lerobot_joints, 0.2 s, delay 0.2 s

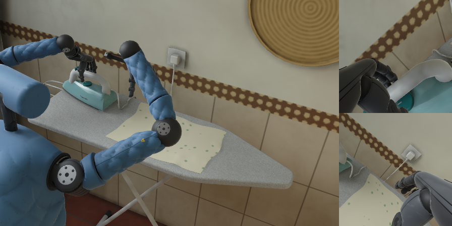R joints 145 49 -84 100 93 -97 51, 543 -249 1130, 0 0 -100, 100 0 0, 96, tips 17 -13 122, 29 106 124, 6 107 125, -18 107 121. L joints 122 22 -84 77 74 -82 51, 698 94 998, 0 0 -100, -100 8 0, 45, tips 17 -15 124, 26 -76 125, 6 -77 125, -15 -77 121. Torso joints 177. Camera -645 -861 1930, 77 31 -56, 42 -91 7
{"right_j1.pos": 144.8, "right_j2.pos": 49.3, "right_j3.pos": -84.4, "right_j4.pos": 100.1, "right_j5.pos": 93.3, "right_j6.pos": -97.4, "right_j7.pos": 51.1, "right_grip.pos": 100, "right_thumb_x.pos": 16.8, "right_thumb_y.pos": -12.7, "right_thumb_z.pos": 121.9, "right_index_x.pos": 29.1, "right_index_y.pos": 105.9, "right_index_z.pos": 123.5, "right_middle_x.pos": 5.6, "right_middle_y.pos": 107.0, "right_middle_z.pos": 124.6, "right_ring_x.pos": -18.0, "right_ring_y.pos": 106.8, "right_ring_z.pos": 121.1, "left_j1.pos": 121.7, "left_j2.pos": 21.9, "left_j3.pos": -84.1, "left_j4.pos": 76.7, "left_j5.pos": 73.7, "left_j6.pos": -81.6, "left_j7.pos": 50.9, "left_grip.pos": 47, "left_thumb_x.pos": 16.9, "left_thumb_y.pos": -15.0, "left_thumb_z.pos": 123.9, "left_index_x.pos": 26.2, "left_index_y.pos": -76.5, "left_index_z.pos": 124.7, "left_middle_x.pos": 5.6, "left_middle_y.pos": -76.9, "left_middle_z.pos": 124.6, "left_ring_x.pos": -15.3, "left_ring_y.pos": -77.3, "left_ring_z.pos": 121.1, "t1.pos": 176.9}

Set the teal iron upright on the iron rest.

{"right_j1.pos": 144.8, "right_j2.pos": 49.3, "right_j3.pos": -84.4, "right_j4.pos": 100.1, "right_j5.pos": 93.3, "right_j6.pos": -97.4, "right_j7.pos": 51.1, "right_grip.pos": 100, "right_thumb_x.pos": 16.8, "right_thumb_y.pos": -12.7, "right_thumb_z.pos": 121.9, "right_index_x.pos": 29.1, "right_index_y.pos": 105.9, "right_index_z.pos": 123.5, "right_middle_x.pos": 5.6, "right_middle_y.pos": 107.0, "right_middle_z.pos": 124.6, "right_ring_x.pos": -18.0, "right_ring_y.pos": 106.8, "right_ring_z.pos": 121.1, "left_j1.pos": 121.7, "left_j2.pos": 21.9, "left_j3.pos": -84.1, "left_j4.pos": 76.7, "left_j5.pos": 73.7, "left_j6.pos": -81.6, "left_j7.pos": 50.9, "left_grip.pos": 33, "left_thumb_x.pos": 16.9, "left_thumb_y.pos": -21.5, "left_thumb_z.pos": 123.9, "left_index_x.pos": 25.9, "left_index_y.pos": -68.4, "left_index_z.pos": 124.7, "left_middle_x.pos": 5.6, "left_middle_y.pos": -68.8, "left_middle_z.pos": 124.6, "left_ring_x.pos": -15.0, "left_ring_y.pos": -69.2, "left_ring_z.pos": 121.1, "t1.pos": 176.9}
